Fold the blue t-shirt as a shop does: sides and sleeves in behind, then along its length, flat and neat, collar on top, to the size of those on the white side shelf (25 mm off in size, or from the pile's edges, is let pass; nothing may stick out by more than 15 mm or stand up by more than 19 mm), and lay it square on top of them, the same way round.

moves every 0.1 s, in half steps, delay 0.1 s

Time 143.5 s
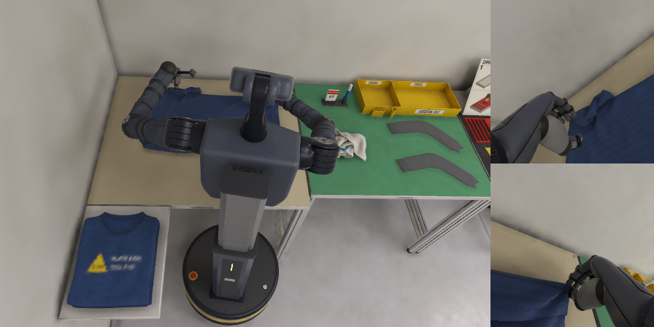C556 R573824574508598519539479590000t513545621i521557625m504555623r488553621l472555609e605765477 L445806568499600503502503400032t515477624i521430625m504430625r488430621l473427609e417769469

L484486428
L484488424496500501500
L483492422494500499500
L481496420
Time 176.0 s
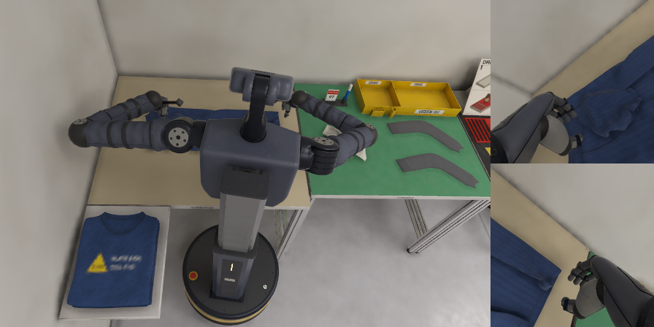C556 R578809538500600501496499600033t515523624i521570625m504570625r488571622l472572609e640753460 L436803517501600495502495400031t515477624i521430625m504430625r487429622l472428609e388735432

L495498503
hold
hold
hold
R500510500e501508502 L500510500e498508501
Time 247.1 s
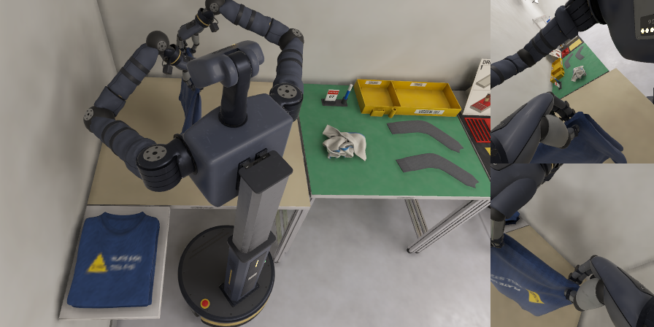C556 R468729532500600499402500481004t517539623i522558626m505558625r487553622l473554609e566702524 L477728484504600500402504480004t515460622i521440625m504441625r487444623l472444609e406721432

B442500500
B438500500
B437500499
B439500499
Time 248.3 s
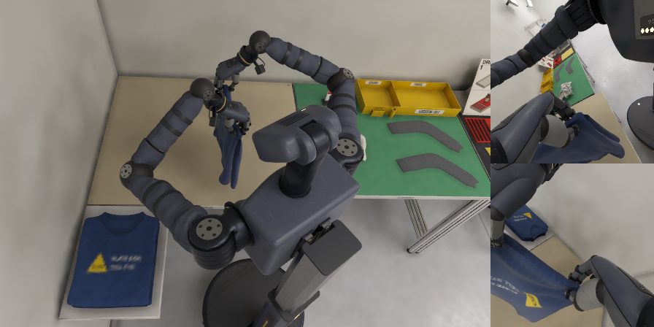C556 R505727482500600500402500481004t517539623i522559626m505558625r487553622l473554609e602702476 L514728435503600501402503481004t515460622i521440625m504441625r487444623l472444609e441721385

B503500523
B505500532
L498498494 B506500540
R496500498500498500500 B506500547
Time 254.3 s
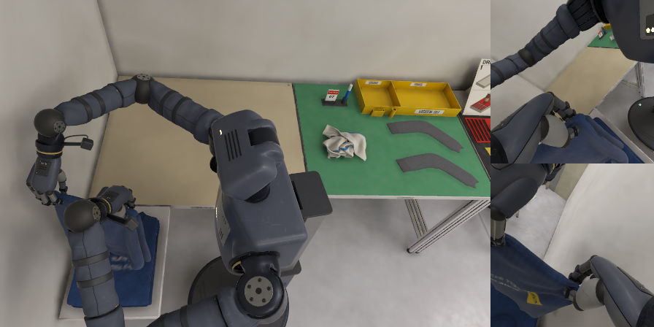C556 R390728369499600500478500402004t519539623i522559626m505557625r487552622l473554609e438702454 L437728359501600503477504403004t514461623i522442626m504442625r487445623l472446609e452721270

R499500523499496503500 L499498530500496500500
R499500523501496502500 L498498533500494500500
R498498526501494502500 L499500534498494501500
R498498526501494502500 L499500534498496501500
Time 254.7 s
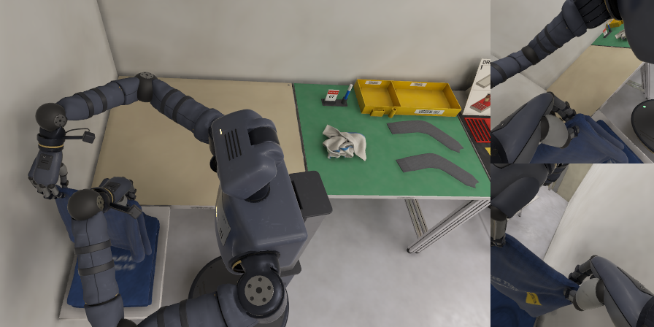C556 R389728374498600500481500402004t519539623i522559626m505557625r487552622l473554609e440703457 L437728366501600503481503402004t514461623i522442626m504442625r487445623l472446609e450720275

R498500528499494503500 L499500537500496500500
R498500528499494503500 L500498539500494500500
R497500531501496502500 L501498540500494500500
R497498531501494502500 L500500542501494502500
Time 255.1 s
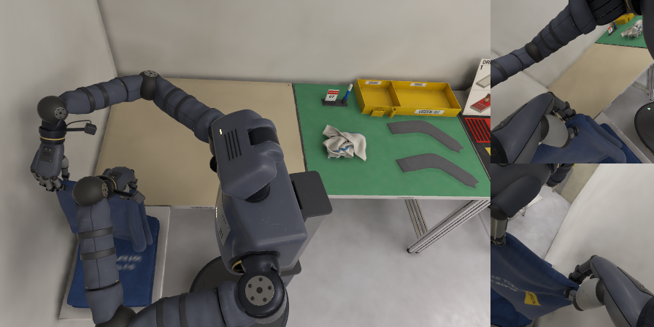C556 R389728381496600500485499401004t519539623i522559626m505557625r487552622l473554609e442704460 L437728374501600502485502401004t514461623i522442626m504442625r487445623l472446609e448718282

R500498532501494502500 L500500542501494502500
R498500533501494504500 L500498542500494500500e493474525
R498500533501494504500 L500498542500492500500e492462520
R498500533501494502500 L500498542500492500500e494460519
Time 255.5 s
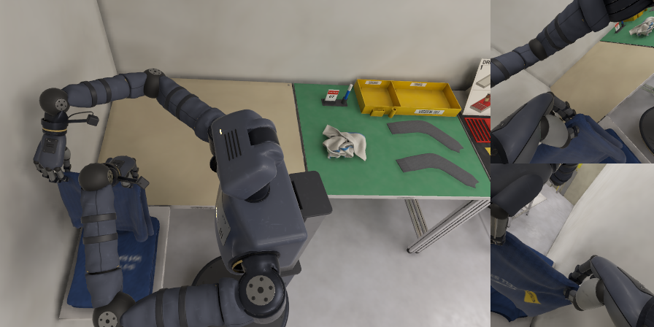C556 R388728388493600500490500401004t519539623i522559626m505557625r487552622l473554609e445704463 L436728384501600502489502401004t514461623i522442626m504442625r487445623l472446609e446715289

R498498533501494502500 L498500543500494500500e495460521
R497498534501494502500 L500500542501494502500e495460525
R498500536499494503500 L500500542500494500500e497458524
R498500533501494504500 L500498542500494500500e499458527
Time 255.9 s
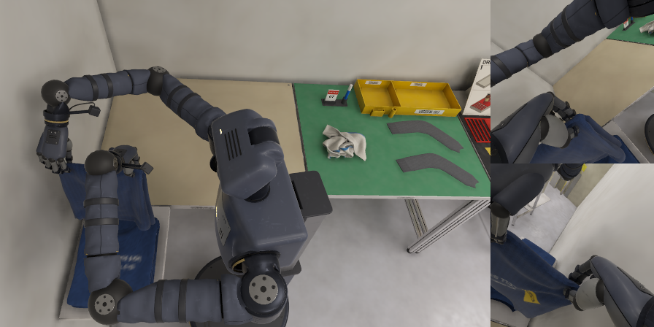C556 R387728396492600500494500400004t519539623i522559626m505557625r487552622l473554609e447704466 L436728393500600502494502400004t514461623i522442626m504442625r487445623l472446609e445706294

R498502533 L498500540e500462532
R500500532501496502500 L500502539500496500500e502464528
R500504532499496503500 L501504536500496500500e503464529
R499504530499496503500 L499504534498496501500e505466528
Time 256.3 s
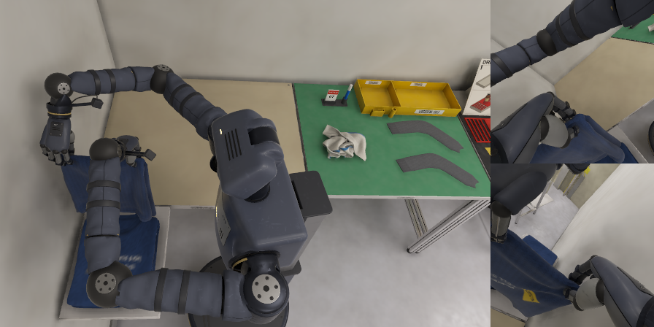C556 R387728403490599500498500400004t519539623i522559626m505557625r487552622l473554609e450704468 L436729402501600501498501400004t514461623i522442626m504442625r487445623l472446609e445697300

R500504529 L499504534e506468530
R500506529501498502500 L499504534501498502500e508468529
R499506527499496503500 L500506532501496502500e508472526
R500504524499496503500 L500506529500496500500e507486527
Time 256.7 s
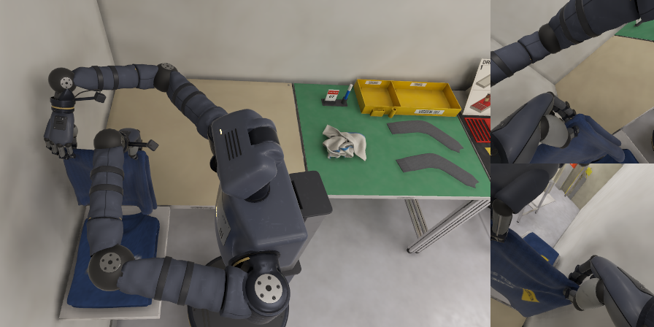C556 R387730410488599500500500400004t519539623i522559626m505557625r487552622l473554609e453705471 L435730410500600500500500400004t514461623i522442626m504442625r487445623l472446609e447690307

R500504522 L498504526e505496528
R500504522501498502500 L500504524500498500500
R501504519 L500504522
R500504514501498502500 L500502517500498500500
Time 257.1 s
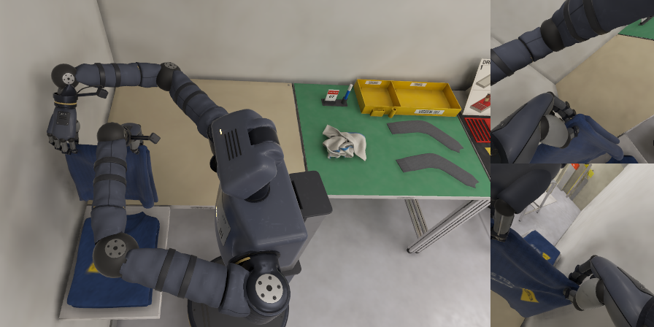C556 R386731415487599500502500400004t519539623i522559626m505557625r487552622l473554609e456705473 L435731416500600500502500400004t514461623i522442626m504442625r487445623l472446609e448688313

R498502508 L501502509
R499500503
hold
hold
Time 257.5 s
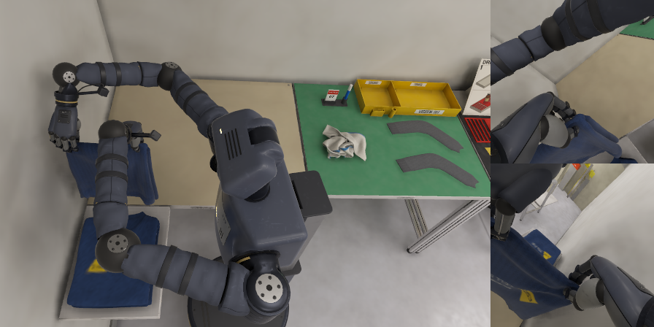C556 R386732417486599500503500400004t519539623i522559626m505557625r487552622l473554609e456705473 L435732418500600500502500400004t514461623i522442626m504442625r487445623l472446609e448688316

L500498500
hold
R502498499
hold
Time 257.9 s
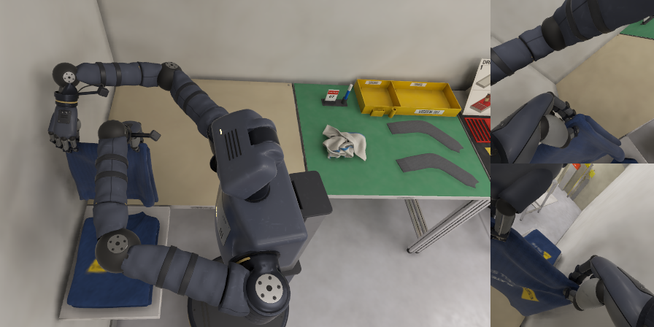C556 R386732417486599500503500400004t519539623i522559626m505557625r487552622l473554609e456705473 L435731418500600500502500400004t514461623i522442626m504442625r487445623l472446609e448688316

R502498499
hold
hold
hold
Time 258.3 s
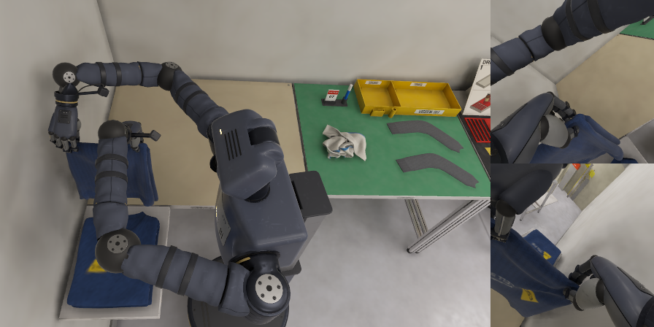C556 R386731417486599500503500400004t519539623i522559626m505557625r487552622l473554609e456705473 L435731418500600500502500400004t514461623i522442626m504442625r487445623l472446609e448688316

hold
hold
hold
hold
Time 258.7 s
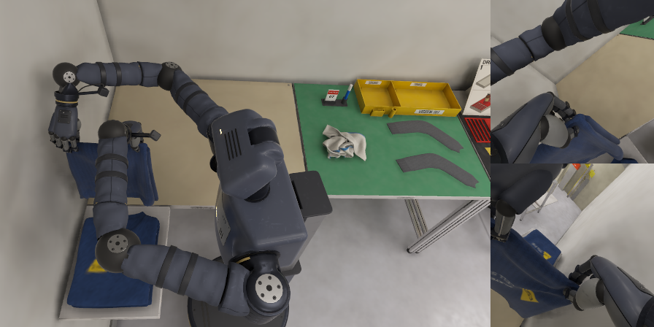C556 R386731417486599500503500400004t519539623i522559626m505557625r487552622l473554609e456705473 L435731418500600500502500400004t514461623i522442626m504442625r487445623l472446609e448688316

hold
hold
hold
R502506499 L502506499
R502514499 L502514499
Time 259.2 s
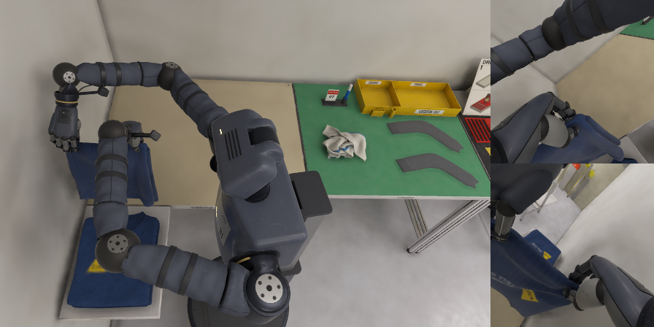C556 R386731417486599500503500400004t519539623i522559626m505557625r487552622l473554609e456705473 L435731418500600500502500400004t514461623i522442626m504442625r487445623l472446609e448688316

R501518497 L501518497
R501520497 L501520497
R501522497 L501522497501498502500
R501520497 L501520497
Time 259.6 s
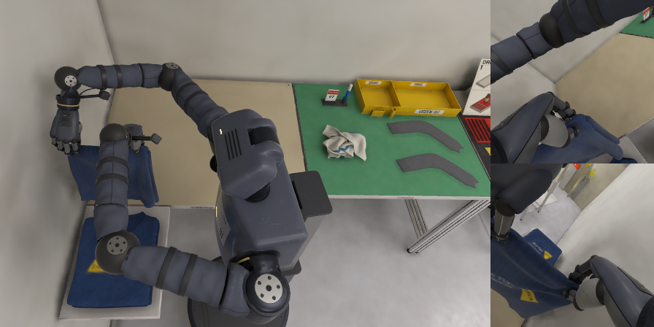C556 R386735416486599500503500400004t519539623i522559626m505557625r487552622l473554609e457706474 L435735418500600500502500400004t514461623i522442626m504442625r487445623l472446609e448690316

R502520496 L501520494
R501522494 L501522494502500499500
R501520494501500502500 L503522493
R500520493 L503520493
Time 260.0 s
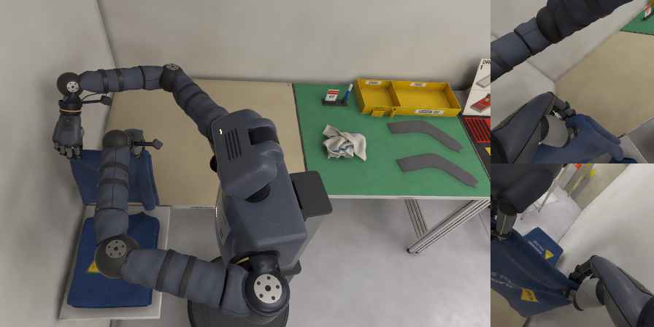C556 R386740416486599500502500400004t519539623i522559626m505557625r487552622l473554609e458708474 L435740417500600501503501400004t514461623i522442626m504442625r487445623l472446609e447693314

R502520492502500499500 L502518492501500502500e498504489
R503518491 L502518492e498504489
R501516487503500501500e497496499 L501516487503500501500e496504483
R500516483504500502500 L503516483504500499500
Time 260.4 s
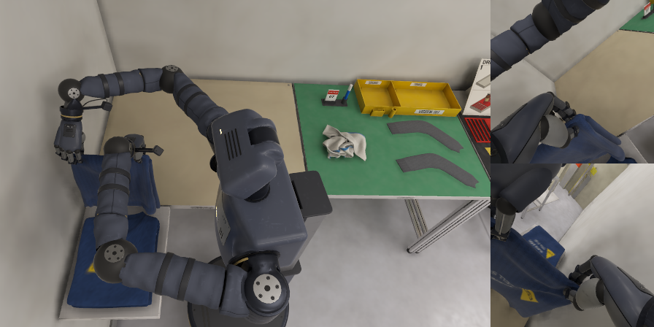C556 R387745414486599501502501400004t519539623i522559626m505557625r487552622l473554609e457709474 L435745415499600501503502400004t514461623i522442626m504442625r487445623l472446609e447695312

R501512477506500501500 L503514476504500499500
R503514473 L502514472504500499500
R503514469504500499500 L500514468504500499500
R502514467506500501500 L502512467506500501500e495522462
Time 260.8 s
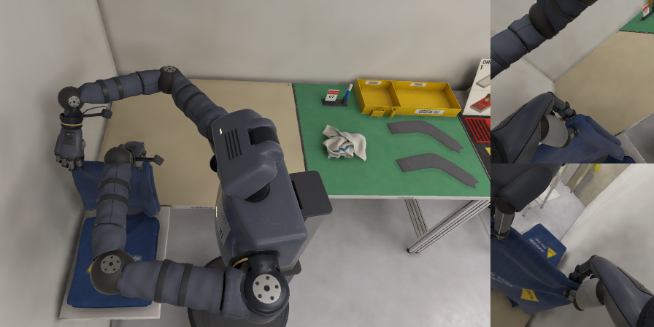C556 R387749409486599505502505400004t519539623i522559626m505557625r487552622l473554609e455709472 L436749410500600505503505400004t514461623i522442626m504442625r487445623l472446609e445698304

R502512467506500501500 L502512467506500501500e496532459
R502510467 L502512467504500499500e498528462
R502512467503500501500e493504493 L502514467504500499500e501520463
R503514469506500501500 L501514470504500499500
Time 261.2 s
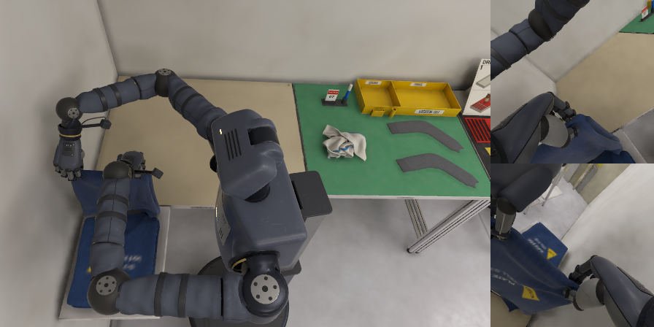C556 R387752402486599508502508400004t519539623i522559626m505557625r487552622l473554609e452710469 L436752403500600509503509400004t514461623i522442626m504442625r487445623l472446609e445704295

R500512468507500500500 L501512470504500499500
R500510468 L503512469504500499500
R502510467504498499500 L502512467506500501500
R503512469506498501500 L502512467
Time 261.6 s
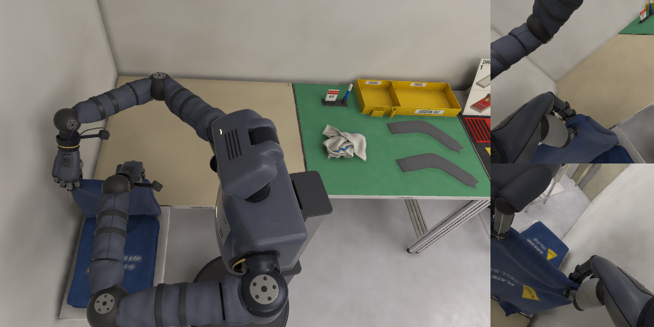C556 R387754396486598511502512401004t519539623i522559626m505557625r487552622l473554609e449711466 L436754397500599513503513401004t514461623i522442626m504442625r487445623l472446609e445706288

R502512467506500501500 L502512467504500499500
R501512470506500501500 L501512470504500499500
R501512470506500501500 L501514470506500501500
R501514470 L501514470506500501500
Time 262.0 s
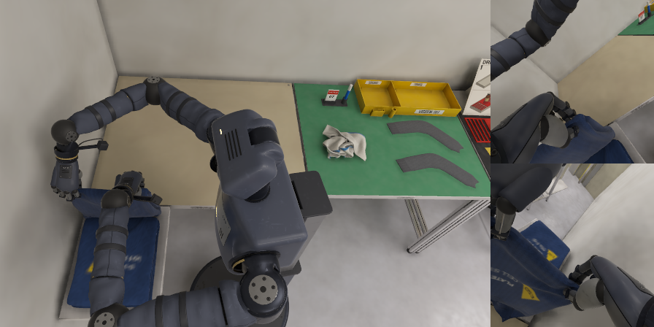C556 R387757389486598516503516401004t519539623i522559626m505557625r487552622l473554609e445712462 L436757390499599516503516401004t514461623i522442626m504442626r487445623l472446609e447709280

R501514470504500499500 L501514470504500499500
R501516470504500499500 L501516470506500498500
R501516470506500501500 L501516470506500498500e514516464
R501516470 L500516471506500501500e513512466
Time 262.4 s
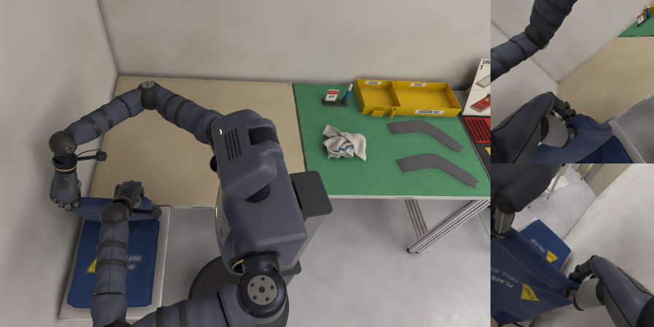C556 R388760383486597519503520402004t519539623i522559626m505557625r487552622l473554609e441713457 L436760384499598520503521402004t514461623i522442626m504442626r487445623l472446609e450714272

R501514473504500502500 L501516473506500501500e514516468
R502516474506500501500 L503516473504500499500e514516471
R501514473 L502516474504500499500
R502516474504500499500 L502516474504500499500
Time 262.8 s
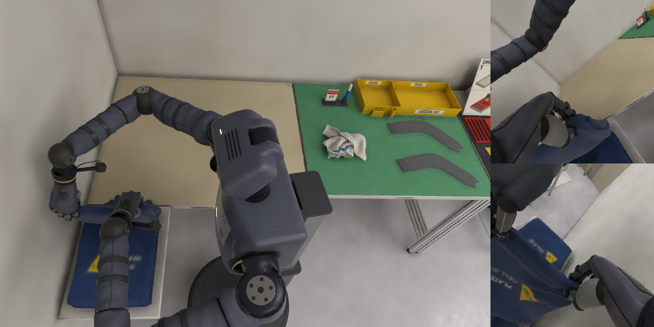C556 R388764377485596523502523403004t519539623i522559626m505557625r487552622l473554609e438715452 L436764378499597525503525403004t514461623i522442626m504442626r487445623l472446609e453717265

R502516474 L500516476506500501500
R500516476503500501500e489500481 L500516476506500501500
R501516477503500501500e489498481 L501516477504500499500
R502514479503500501500 L501514477504500499500
